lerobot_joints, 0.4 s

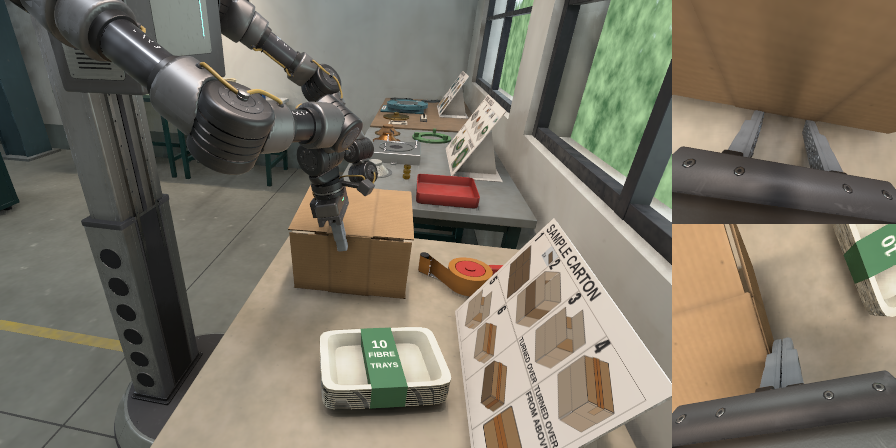R joints 58 18 -83 89 -78 -42 -28, 506 -115 166, 23 1 -97, 2 -100 0, 0. L joints 53 27 -114 52 -16 29 -143, 496 204 17, 1 -63 -77, -100 -2 0, 49. Torso joints 931. Base. Camera 629 -845 589, -16 88 -45, 98 19 2
{"right_j1.pos": 58.3, "right_j2.pos": 18.0, "right_j3.pos": -82.7, "right_j4.pos": 88.5, "right_j5.pos": -78.3, "right_j6.pos": -41.7, "right_j7.pos": -27.9, "right_grip.pos": 0, "left_j1.pos": 52.6, "left_j2.pos": 27.3, "left_j3.pos": -114.0, "left_j4.pos": 51.7, "left_j5.pos": -15.7, "left_j6.pos": 29.3, "left_j7.pos": -143.3, "left_grip.pos": 45, "t1.pos": 930.6, "forward.pos": 0.0, "left.pos": 0.0, "turn_left.pos": 0.0}

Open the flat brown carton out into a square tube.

{"right_j1.pos": 60.1, "right_j2.pos": 14.0, "right_j3.pos": -88.1, "right_j4.pos": 79.6, "right_j5.pos": -73.8, "right_j6.pos": -34.4, "right_j7.pos": -30.5, "right_grip.pos": 5, "left_j1.pos": 52.4, "left_j2.pos": 27.2, "left_j3.pos": -113.8, "left_j4.pos": 51.5, "left_j5.pos": -15.2, "left_j6.pos": 30.7, "left_j7.pos": -143.6, "left_grip.pos": 45, "t1.pos": 929.6, "forward.pos": 0.0, "left.pos": 0.0, "turn_left.pos": 0.0}
